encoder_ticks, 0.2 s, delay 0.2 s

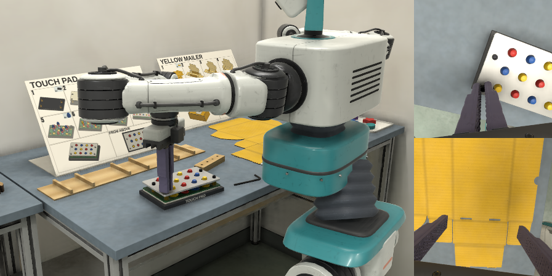R joints 104 82 -94 127 -82 97 -31, 331 -347 950, 0 0 -100, -97 23 0, 126. L joints 97 63 -102 133 88 -84 -95, 327 237 876, 0 1 -100, 26 -97 -1, 8. Torso joints 331. Base. Camera -446 1027 1354, 60 -74 -30, -78 -63 0
3232,2985,983,3498,1114,3152,1695,126,3146,2765,887,3566,3047,1093,968,8,331,0,0,2048

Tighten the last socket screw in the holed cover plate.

3230,2986,981,3499,1111,3149,1694,126,3151,2765,878,3567,3046,1100,425,6,333,0,0,2048
